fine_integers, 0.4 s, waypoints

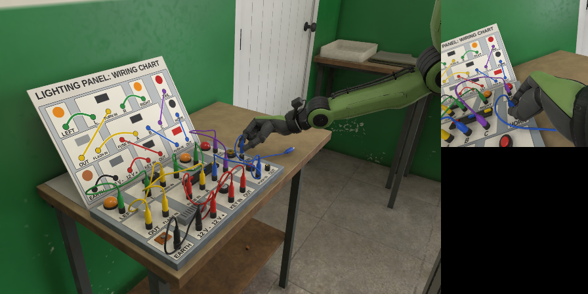R 463 -229 885, 60 50 -63, 65 -76 2, 0, tips 16 38 124, 17 58 126, 7 46 63, -10 43 55. Camera 345 620 1332, 19 -86 -47, -98 -22 1
46305,-22888,88484,-24373,-9135,-11718,0,1590,3776,12379,1735,5825,12605,685,4563,6292,-1003,4290,5550

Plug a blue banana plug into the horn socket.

46293,-22849,87699,-24379,-9130,-11698,0,1885,6474,11183,2135,3025,11205,684,4558,6296,-1000,4264,5586
